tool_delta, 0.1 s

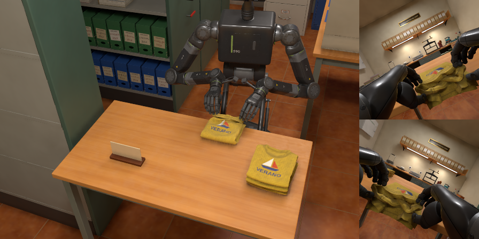R 128 1224 1530, 1 74 -67, -31 -63 -71, 29, tips 15 25 124, 21 69 125, 4 69 125, -13 69 122, -27 71 109. L 251 1223 1478, -46 75 -48, 26 63 73, 29, tips 15 -25 124, 21 -69 125, 4 -69 125, -12 -69 122, -28 -72 109. Base. Camera 1260, -3 64 77, 100 5 0

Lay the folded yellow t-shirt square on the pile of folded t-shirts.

R500500499499499498505t500496500i500504500m500503500r500504500l500504500 L501501498500500502503t500503500i500497500m500497500r500497500l500497500 B500500500
